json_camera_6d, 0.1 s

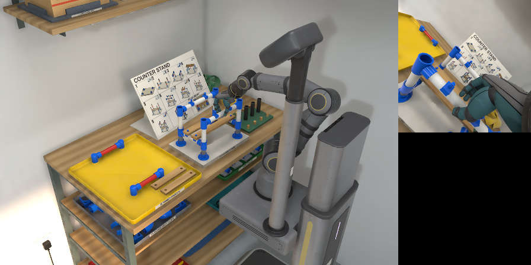R 93 -86 1714, -2 81 59, -72 -42 55, 24, tips 13 20 105, 18 57 105, 4 57 105. Base. Camera 1097, 0 -82 -57
{"arm": {"position": [0.093, -0.086, 1.714], "rotation": [-0.694, 0.413, -0.589, -0.720, -0.423, 0.551], "gripper": 0.024, "thumb": [0.013, 0.020, 0.105], "index": [0.018, 0.057, 0.105], "middle": [0.004, 0.057, 0.105]}, "base": [0.000, 0.000, 0.000]}

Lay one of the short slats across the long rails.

{"arm": {"position": [0.073, -0.099, 1.684], "rotation": [-0.694, 0.413, -0.589, -0.720, -0.423, 0.551], "gripper": 0.042, "thumb": [0.013, 0.012, 0.105], "index": [0.018, 0.066, 0.105], "middle": [0.004, 0.065, 0.105]}, "base": [0.000, 0.000, 0.000]}
